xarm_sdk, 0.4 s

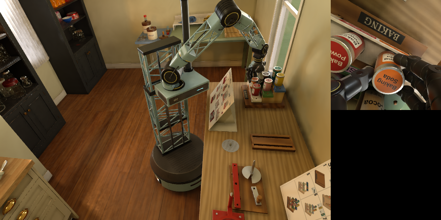R 249 620 131, -1 5 -100, -98 21 2, 47, tips 0 -32 175, 30 22 176, 0 38 179, -30 21 176. Base. Camera 1201 -566 1084, -71 29 -64, 47 87 -12
arm.set_servo_cartesian([249.5, 620.4, 131.5, 179.0, 2.5, -102.4])
arm.set_gripper_position(263)
arm.move_thumb(0.0, -32.2, 175.3)
arm.move_index(30.3, 21.9, 176.4)
arm.move_middle(0.0, 38.1, 178.7)
arm.move_ring(-30.3, 20.7, 176.4)
base.move(0.0, 0.0, 0.0)

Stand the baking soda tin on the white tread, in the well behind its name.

arm.set_servo_cartesian([248.6, 620.0, 130.1, 178.9, 2.8, -102.4])
arm.set_gripper_position(195)
arm.move_thumb(0.0, -36.2, 175.3)
arm.move_index(30.3, 29.8, 176.3)
arm.move_middle(0.0, 48.1, 178.7)
arm.move_ring(-30.3, 28.7, 176.4)
base.move(0.2, 0.0, 0.0)
